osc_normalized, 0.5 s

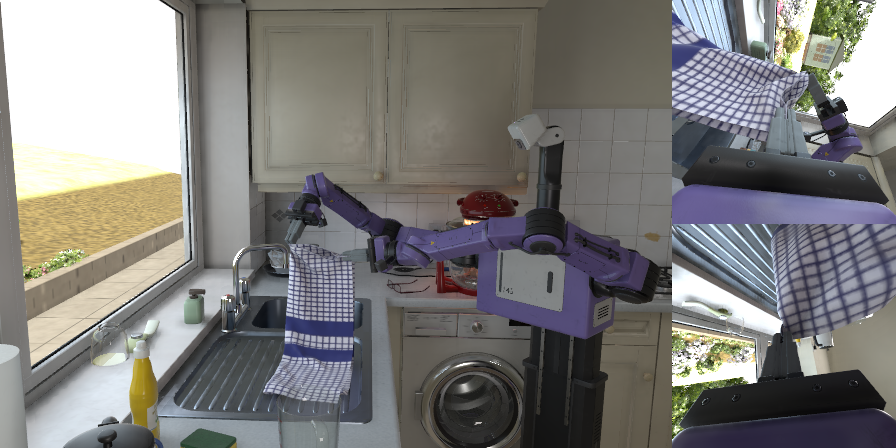R 540 -527 338, 68 24 -70, -34 94 -1, 2. L 446 -384 301, 39 -91 -14, 6 -13 99, 3. Camera 1502 754 634, -66 -74 -15, -75 66 0

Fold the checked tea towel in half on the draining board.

[-0.002, 0.001, -0.001, 0.000, 0.000, 0.000, 0.95, 0.000, 0.000, 0.000, 0.000, 0.000, 0.000, 0.98]
